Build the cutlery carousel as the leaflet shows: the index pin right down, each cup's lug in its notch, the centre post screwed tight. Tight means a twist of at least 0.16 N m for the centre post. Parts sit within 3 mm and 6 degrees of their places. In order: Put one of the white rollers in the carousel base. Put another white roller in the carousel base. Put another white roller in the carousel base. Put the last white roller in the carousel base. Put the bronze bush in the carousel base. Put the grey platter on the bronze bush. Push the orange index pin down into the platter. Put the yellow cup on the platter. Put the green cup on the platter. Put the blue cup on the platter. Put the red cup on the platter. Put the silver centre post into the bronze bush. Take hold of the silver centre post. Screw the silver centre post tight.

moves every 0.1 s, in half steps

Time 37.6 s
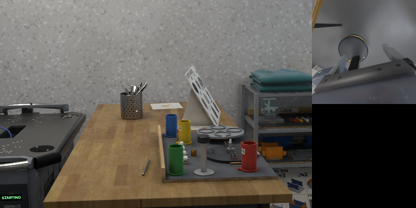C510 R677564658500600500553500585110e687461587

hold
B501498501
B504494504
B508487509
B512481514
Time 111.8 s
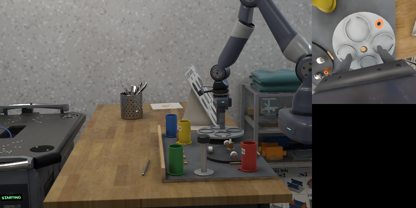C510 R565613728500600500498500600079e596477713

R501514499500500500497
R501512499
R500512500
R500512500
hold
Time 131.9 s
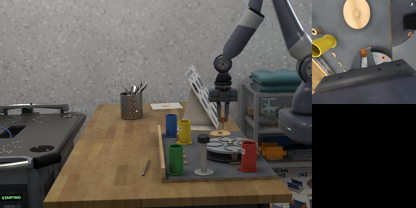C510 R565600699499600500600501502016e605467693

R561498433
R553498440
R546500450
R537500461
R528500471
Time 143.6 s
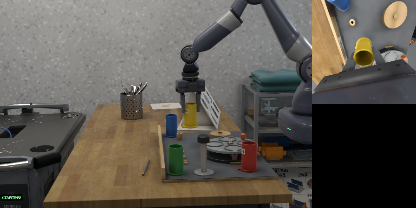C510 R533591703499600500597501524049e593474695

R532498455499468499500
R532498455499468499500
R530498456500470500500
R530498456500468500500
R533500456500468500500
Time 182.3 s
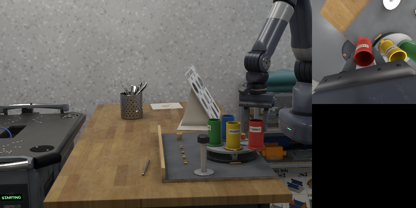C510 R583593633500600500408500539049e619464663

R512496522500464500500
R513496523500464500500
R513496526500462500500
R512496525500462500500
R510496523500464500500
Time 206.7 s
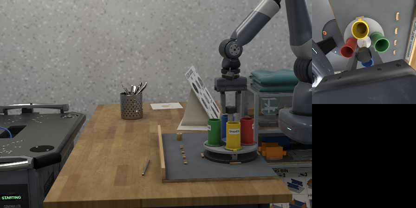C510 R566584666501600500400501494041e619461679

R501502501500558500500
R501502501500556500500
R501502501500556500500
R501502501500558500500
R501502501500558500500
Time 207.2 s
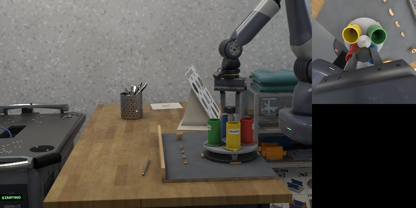C510 R566584666500600500411501545041e619461679

R501502501500558500500
R503502500500558500500
R503502500500558500500
R503502500500558500500
R501502501500558500500
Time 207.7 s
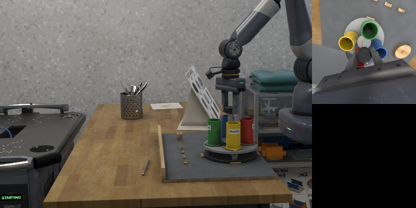C510 R566584666500600500447500585041e619461679

R501502501500558500500
R501502501500556500500
R503502500500546500500
R503502500500532500500
R503502500500518500500
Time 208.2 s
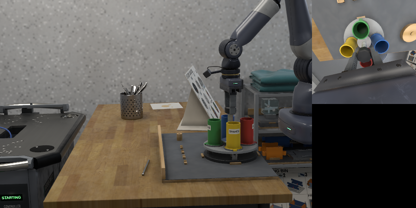C510 R566584666500600500484500599041e619461679

hold
hold
R503502500500516500500
R501502501500534500500
R501502501500552500500
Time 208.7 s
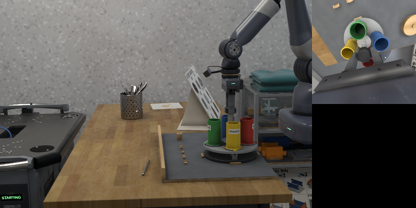C510 R566584667500600499503501600041e619461680

R501502501500566500500
R501502501500572500500
R501502501500574500500
R501502501500574500500
R503502500500572500500
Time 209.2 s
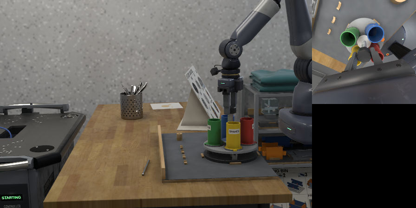C510 R566584667500600500564501577041e619461680

R503502500500572500500
R501502501500574500500
R501502501500574500500
R500502500500574500500
R500502500500574500500
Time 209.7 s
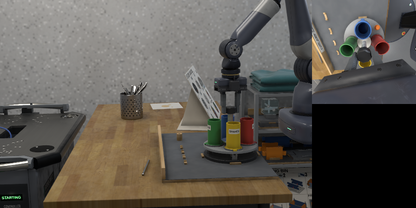C510 R566584667500600500598500518041e619461680

R500502500500572500500
R500502500500572500500
R500502500500574500500
R500502500500574500500
R500502500500574500500
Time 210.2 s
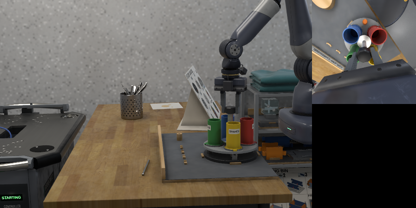C510 R566585667500600500588500452041e619461680

R500502500500574500500
R500502500500570500500
R500502500500558500500
R500502500500542500500
R500502500500522500500
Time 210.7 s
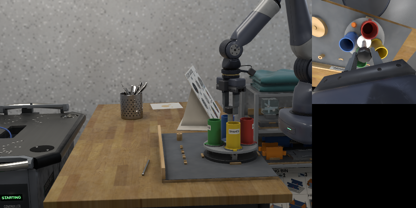C510 R566585667500600500552501415041e619461679

R500502500500508500500
hold
hold
R500502500500502500515
hold
R500502500500500500500
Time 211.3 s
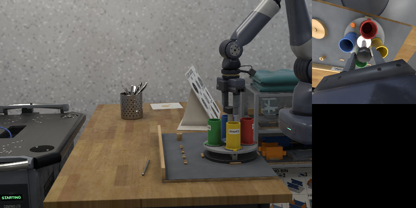C510 R566585667500600500551501414052e618461679

hold
R501500501
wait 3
R501500501500478500500
R501500501500452500500
R501498501500424500500
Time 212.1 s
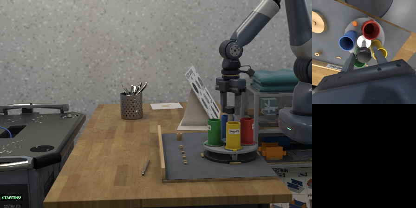C510 R566585667500600501565501424056e618461679

R501498501500404500500
R501500501500396500500
R501500501499396499500
R501500501499394499500
R501500501500394500500
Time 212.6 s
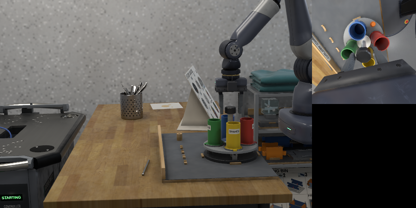C510 R566585667500600500600500509056e618461679

R501500501500392500500
R500498500500394500500
R500498500500394500500
R501500501500394500500
R501500501500394500500
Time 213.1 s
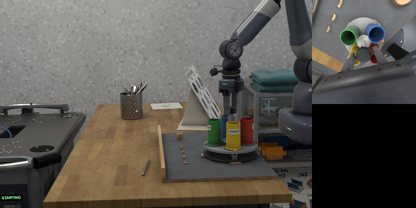C510 R566585667500600500545500589056e618461679

R501500501500394500500
R501498501500396500500
R500498500500394500500
R500500500500394500500
R500500500500394500500
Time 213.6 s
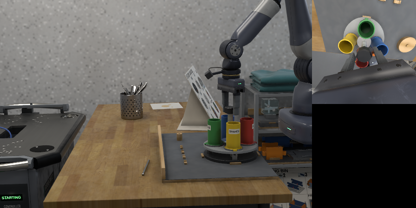C510 R566585666500600500448500586056e618461679

R501498501500394500500
R499498501500396500500
R499500501500394500500
R501500501500394500500
R501500501500394500500
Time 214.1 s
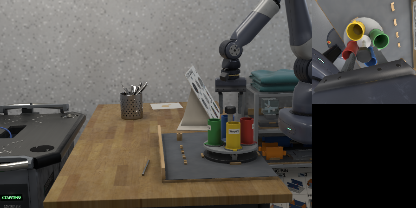C510 R566585666500600500400500502056e618461679

R501500501500394500500
R500500500500394500500
R500500500500392500500
R500498500500394500500
R500498500500398500500
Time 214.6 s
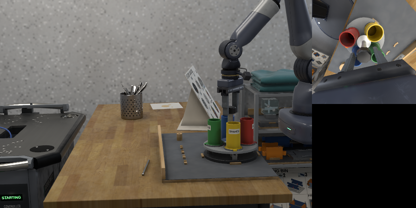C510 R566585666500600500444500417056e618461679

R501500501500416500500
R501500501500440500500
R501500501499468501500
R500498500499490501500
hold
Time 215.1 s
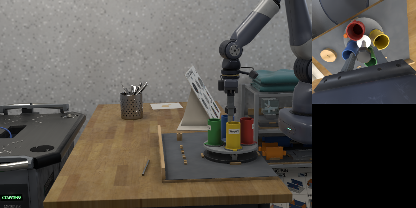C510 R566585666500600500489500401056e618461679

hold
hold
hold
R501500501
R501502501
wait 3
R500498500500500500494
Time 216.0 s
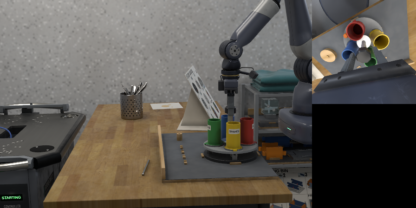C510 R566585666500600500489500401056e618461679

hold
R501500501500500500494
R501500501500500500494
hold
R500498500500500500494
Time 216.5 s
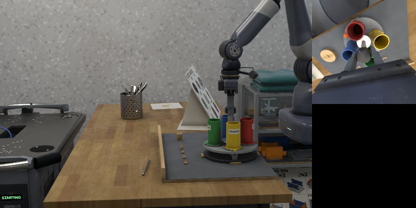C510 R566585666500600500489500401042e618461679

hold
R499498499500500500494
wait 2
R500498500500518500500
R500498500500536500500
R499498499500554500500
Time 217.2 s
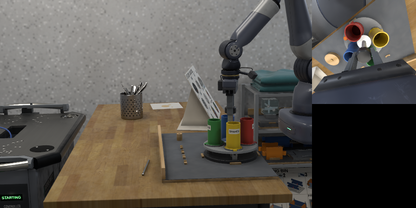C510 R566585666500600500471500404041e618461679

R499498499500570500500
R500498500500578500500
R500498500500578500500
R500498500500580500500
R500498500500578500500
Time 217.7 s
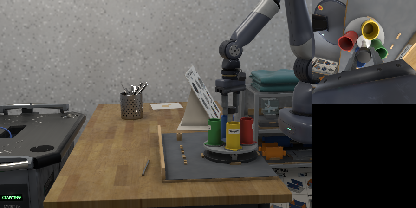C510 R566585666500600500415500448041e618461679

R500500500500580500500
R500500500500578500500
R500498500500578500500
R500498500500578500500
R500498500500576500500
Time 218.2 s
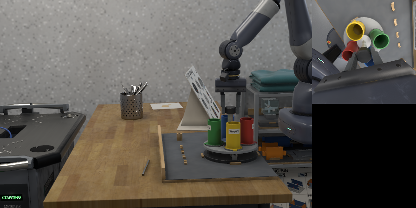C510 R566585666500600500402500520041e618461679

R500498500500576500500
R500498500500578500500
R500498500500578500500
R503498500500578500500
R503498500500578500500
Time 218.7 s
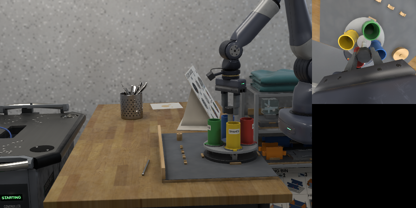C510 R566585666500600500441500581041e618461679

R503498500500576500500
R503498500500578500500
R503498500500578500500
R503500500500578500500
R503498500500580500500
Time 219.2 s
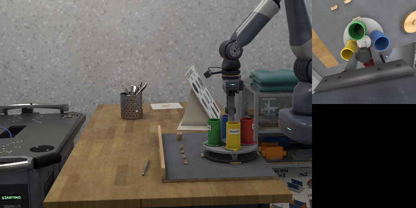C510 R566585667500600500511500599041e618461679

R503498500500578500500
R501498499500578500500
R501498499500578500500
R501498499500578500500
R501498499500576500500
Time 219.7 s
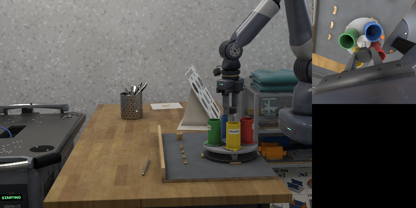C510 R566585667500600500575500566041e618461679

R501498499500578500500
R500498500500580500500
R501498499500578500500
R501498499500578500500
R501498499500578500500
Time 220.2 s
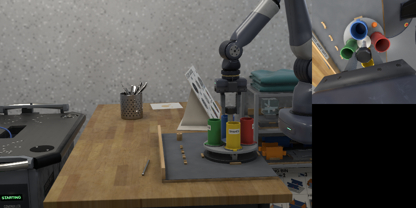C510 R566585667500600500600500498041e618461679

R501498499500578500500
R501498499500580500500
R501498499500578500500
R501498499500578500500
R500498500500574500500
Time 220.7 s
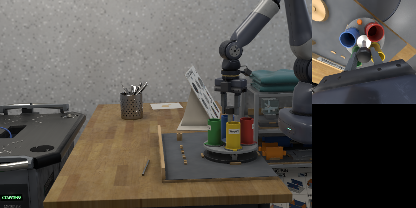C510 R566585667500600500573500431041e618461679

R499498499500562500500
R499498499500544500500
R499498499500524500500
hold
hold
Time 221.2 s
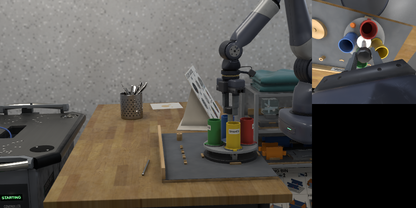C510 R566585667500600500550500414041e618461679

R499498499500498500515
hold
hold
R503500500500500500500
hold
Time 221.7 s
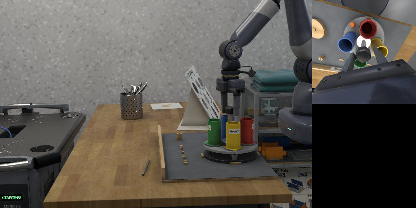C510 R566585666500600500551500414056e618461679

R501500501
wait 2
R501498501500478500500
R501498501500452500500
R501500501500424500500
R501500501500404500500
